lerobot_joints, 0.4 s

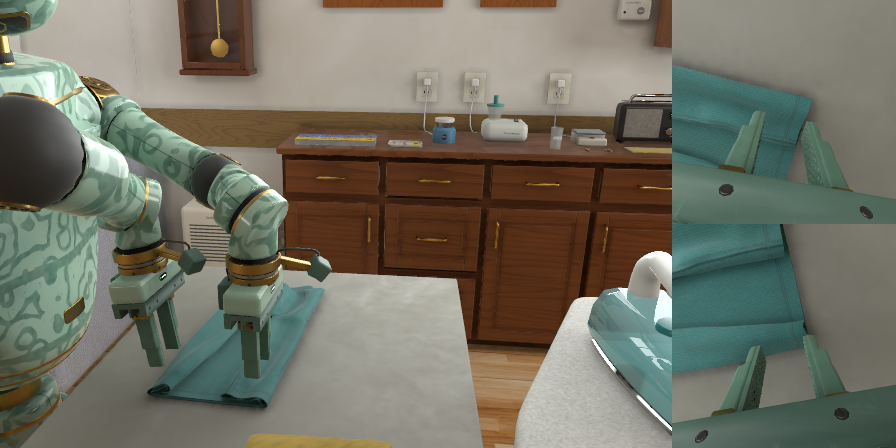R joints 115 30 -119 137 97 -82 137, 354 -119 62, 14 -1 -99, -8 -100 0, 38. L joints 79 -15 -71 60 102 -124 -70, 488 -126 58, 0 1 -100, -6 -100 -1, 36. Torso joints 258. Base. Camera 675 -825 487, -11 94 -31, 99 12 0
{"right_j1.pos": 114.5, "right_j2.pos": 30.2, "right_j3.pos": -119.3, "right_j4.pos": 137.0, "right_j5.pos": 96.7, "right_j6.pos": -82.1, "right_j7.pos": 137.0, "right_grip.pos": 34, "left_j1.pos": 79.0, "left_j2.pos": -15.4, "left_j3.pos": -71.2, "left_j4.pos": 60.4, "left_j5.pos": 102.3, "left_j6.pos": -124.1, "left_j7.pos": -70.3, "left_grip.pos": 33, "t1.pos": 258.0, "forward.pos": 0.0, "left.pos": 0.0, "turn_left.pos": 0.0}

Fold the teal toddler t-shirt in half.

{"right_j1.pos": 111.6, "right_j2.pos": 30.0, "right_j3.pos": -120.8, "right_j4.pos": 136.0, "right_j5.pos": 92.7, "right_j6.pos": -81.7, "right_j7.pos": 137.3, "right_grip.pos": 34, "left_j1.pos": 77.2, "left_j2.pos": -15.6, "left_j3.pos": -71.7, "left_j4.pos": 59.1, "left_j5.pos": 99.1, "left_j6.pos": -121.6, "left_j7.pos": -72.7, "left_grip.pos": 33, "t1.pos": 258.0, "forward.pos": 0.0, "left.pos": 0.0, "turn_left.pos": 0.0}
